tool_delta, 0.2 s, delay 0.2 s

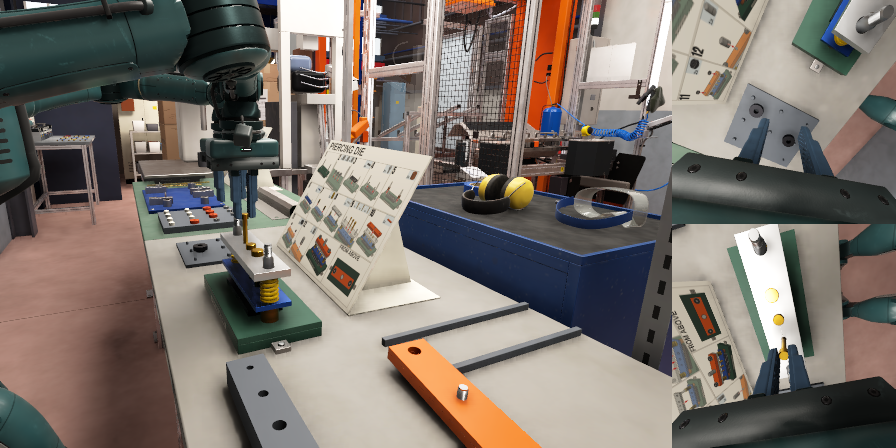R -155 168 722, -1 100 1, -90 -1 -44, 13. L -225 180 924, 0 100 0, -75 0 -66, 40. Base. Camera 337, 0 25 97, 100 -1 0

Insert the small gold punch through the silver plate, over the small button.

R500500510500500500487 L500500500 B500500500
